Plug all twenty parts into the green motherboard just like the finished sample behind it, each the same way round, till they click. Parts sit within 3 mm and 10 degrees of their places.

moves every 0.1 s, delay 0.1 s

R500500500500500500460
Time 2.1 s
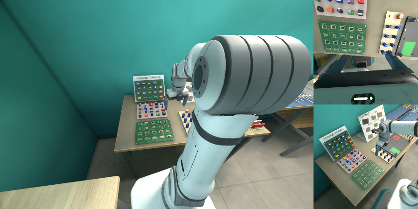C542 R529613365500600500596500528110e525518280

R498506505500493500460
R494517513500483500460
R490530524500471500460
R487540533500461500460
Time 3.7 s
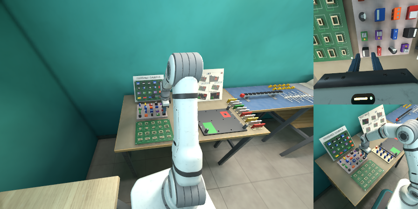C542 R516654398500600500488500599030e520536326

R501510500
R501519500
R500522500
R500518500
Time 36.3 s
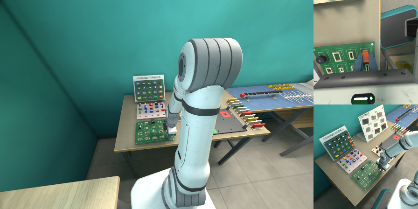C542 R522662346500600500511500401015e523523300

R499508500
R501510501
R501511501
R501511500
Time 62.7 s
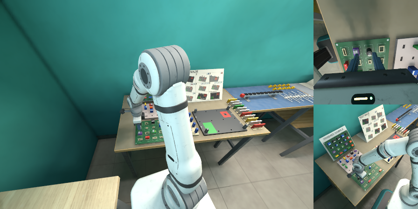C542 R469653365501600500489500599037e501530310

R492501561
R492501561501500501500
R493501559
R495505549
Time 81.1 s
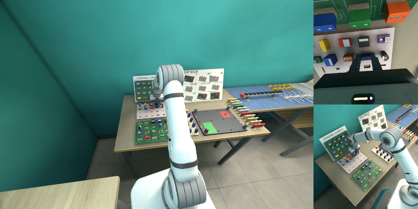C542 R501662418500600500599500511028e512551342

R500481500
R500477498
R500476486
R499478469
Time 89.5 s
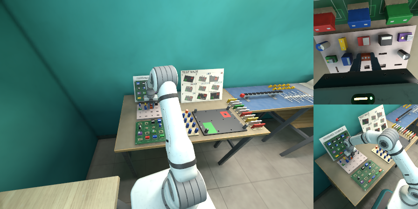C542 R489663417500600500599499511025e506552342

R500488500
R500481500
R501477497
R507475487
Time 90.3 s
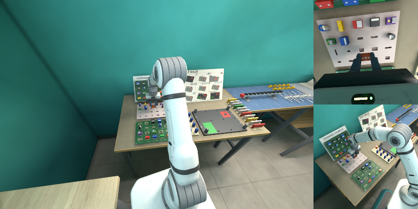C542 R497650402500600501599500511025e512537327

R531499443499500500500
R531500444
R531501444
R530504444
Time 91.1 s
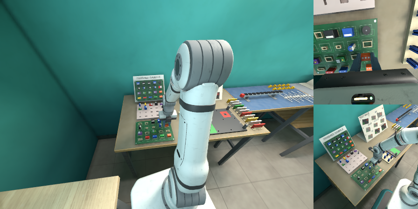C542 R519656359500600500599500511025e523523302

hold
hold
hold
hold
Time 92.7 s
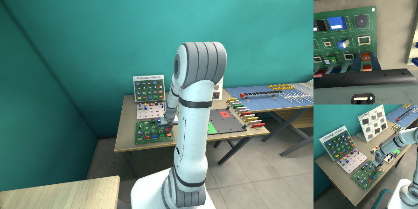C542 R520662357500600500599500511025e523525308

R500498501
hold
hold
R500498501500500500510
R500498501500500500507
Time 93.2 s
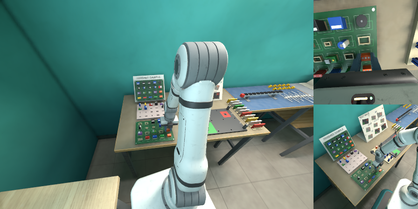C542 R520662357500600500599500511025e523525307

hold
hold
hold
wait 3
R500494500
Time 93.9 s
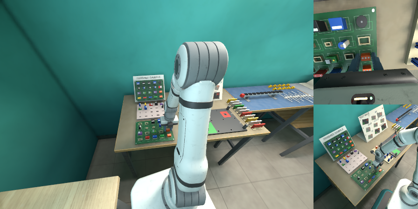C542 R520662357500600500599500511032e523525307

R500488499
R500481499
R499478502500502500494
R498484516500511500500
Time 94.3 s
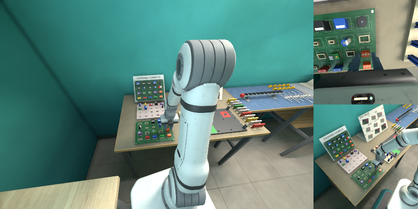C542 R520655357500600500600500510032e523523300

R496493531500522500500
R494500549499534500500
R493501560500543500500
R493501566500547500500
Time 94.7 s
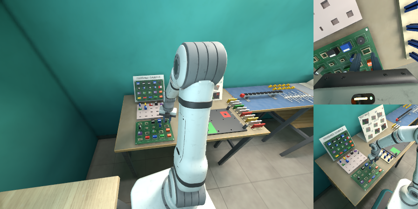C542 R518653376501600499594499465026e522527312

R492500567501548501500
R492500567501548500500
R492500565501547500500
R493500560501543500500
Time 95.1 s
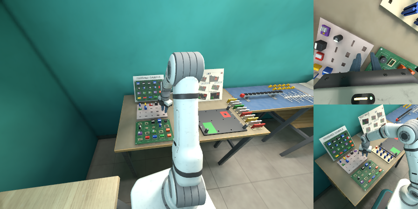C542 R515653403501600499550499413026e520538330

R494501551501537500500
R496505536501526500500
R497508521501515500500
R499506508501506501500
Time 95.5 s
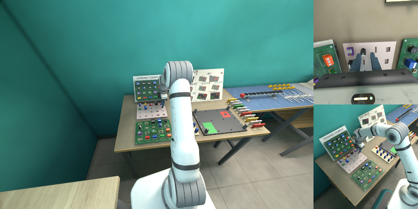C542 R514655419501600499512499401026e519548340

R500502502501502501500
hold
hold
hold
hold
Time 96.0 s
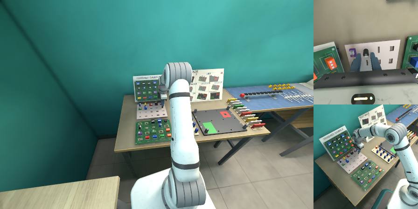C542 R514656420500600500510500401026e519548341

R500507500
R500514500
R500517500
R500513500
R500508500
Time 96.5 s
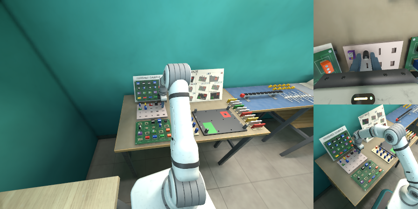C542 R514661420500600500511500401026e519550343

hold
R500500500
R500499500500500499474
hold
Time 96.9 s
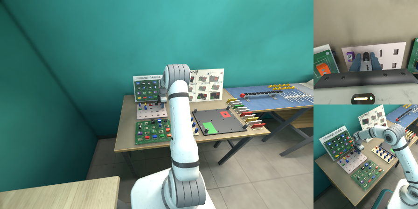C542 R514662420500600500511500401026e519551344

hold
hold
hold
hold
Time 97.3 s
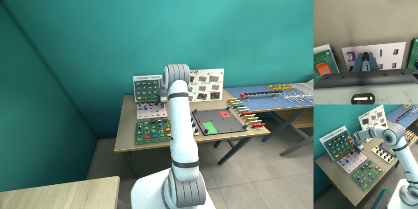C542 R514662420501600500511500401016e518551344

R500494500
R500488500
R500481500
R499477498500498500500
R497475493500488500500
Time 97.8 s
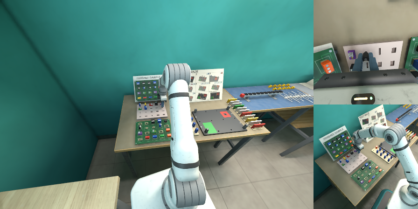C542 R514657420501600500511500401016e519548341

R495477485500476500500
R492486476500462500500
R490495470499452500500
R489500468499448500500
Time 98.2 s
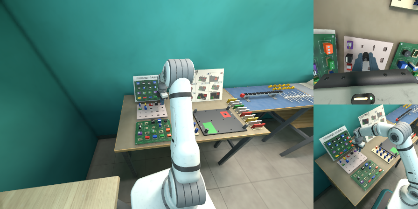C542 R511649413501600501550500413016e517541333

R490500467500447500500
R489499467500446500500
R489499467500446500500
R489500468499447500500
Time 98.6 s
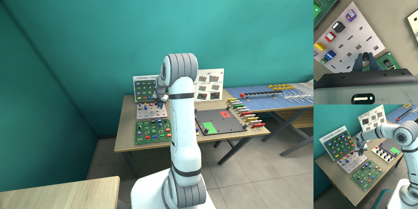C542 R506649399500600501596500473016e516534324

R489500467499447500500
R489499467500447500500
R489500467500446500500
R490500468500446500500
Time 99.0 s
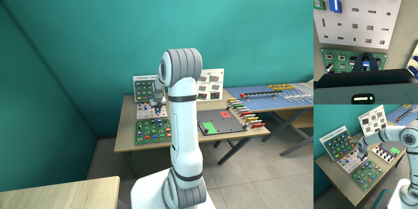C542 R501649386500600501588500548016e515529315

R490501468499447500500
R489504467500447500500
R489508468500448500500
R491513474500456500500
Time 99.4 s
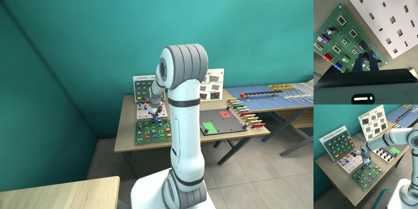C542 R497651372500600500529500596016e514526308

R494516481500467500500
R497512489500482500500
R499505495500493500500
hold
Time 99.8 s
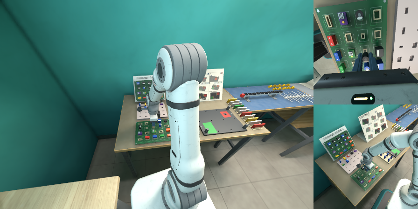C542 R494656365500600500489500599016e512526308

hold
R500506500
R500513500
R499515501
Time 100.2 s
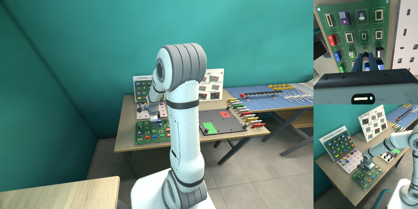C542 R494658365500600500489500599016e511527310

R499512501
R501510501
R502511500
R501510499
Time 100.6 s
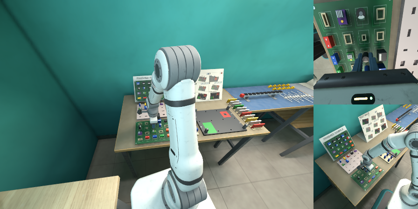C542 R494661365500600500489500599016e511528312

R500509498
R500504499
R500499500
R500498500
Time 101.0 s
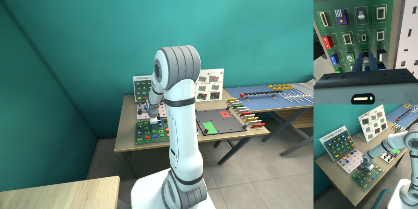C542 R494661365500600501489499599016e511528311

hold
hold
R500498500500500500510
R500498500500500500508
hold
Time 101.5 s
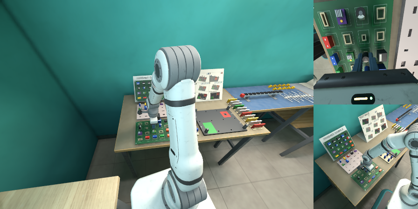C542 R494661365500600500489500599018e511528311

hold
hold
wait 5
R500501500
hold
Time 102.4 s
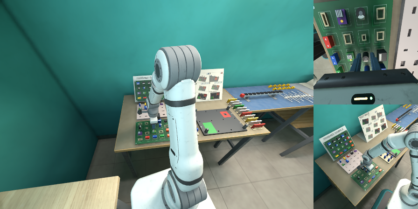C542 R494661365500600500489500599024e511528311

hold
hold
R500495500
R500489500
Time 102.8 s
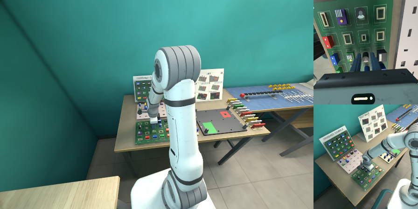C542 R494660365500600500489500599024e511528311

R500482500
R500480502500502500506
R495486513500512500500
R490494527500524500500
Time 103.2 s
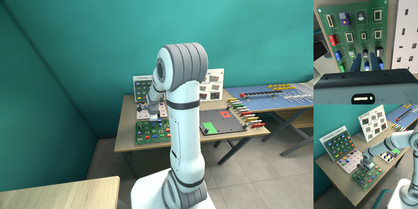C542 R493653367500600501496499600024e512526308

R484500543499537500500
R480501553499547500500
R478501558500552500500
R478500559501553500500
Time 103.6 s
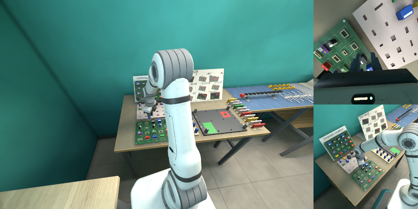C542 R486653388500600499555500583030e507534321

R479500559501553500500
R479501557500552500500
R482505548500544500500
R487508536501533501500
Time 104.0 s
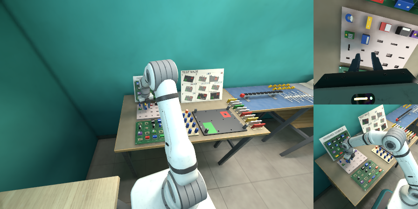C542 R478654411501600499596499526030e502547336

R493506520501518501500
R498502507
hold
hold
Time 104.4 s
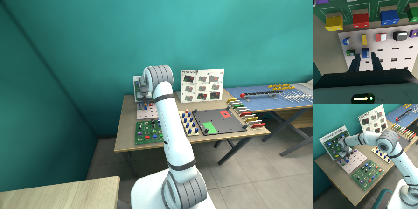C542 R476656416500600500599500511030e501551340

hold
R500508500
R500515500
R500518500
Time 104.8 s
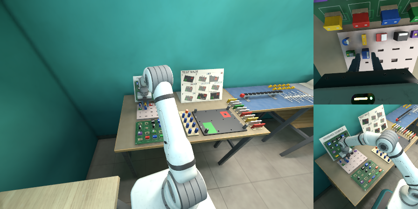C542 R476659416500600500599500511030e501552341

R500514500
R500508499
hold
hold
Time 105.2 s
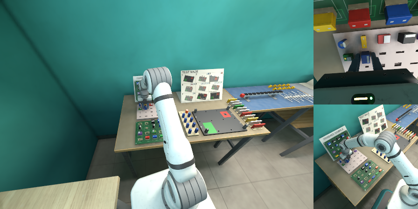C542 R476663416500600500599500511030e500553342

R501499500500500500470
hold
hold
hold
hold
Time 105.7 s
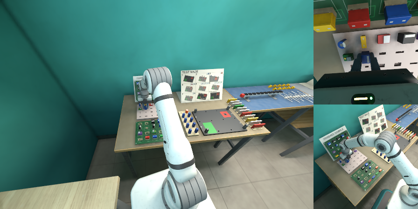C542 R476663416500600500599500511021e500553342

hold
R500495500
R500488500
R500480500
R499476497500502500500
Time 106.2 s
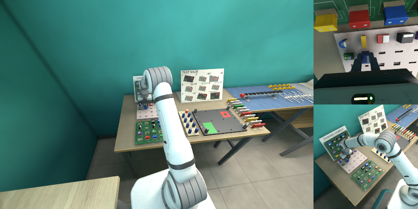C542 R476660416500600500599500511021e501552340

R498476489500512500500
R496479477500524499500
R494486464500537499500
R492494454500547500500
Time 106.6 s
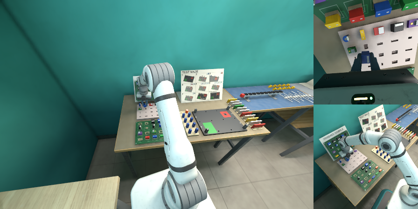C542 R475651410501600500599499487021e501544332

R491499450500552501500
R491501450499553501500
R492504450499553500500
R492509452499551500500
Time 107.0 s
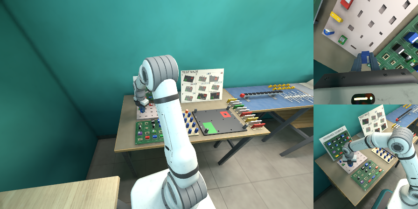C542 R471650389500600500564500423021e501535320

R493514459499543500500
R495516469499533500500
R497511484500519500500
R499504494
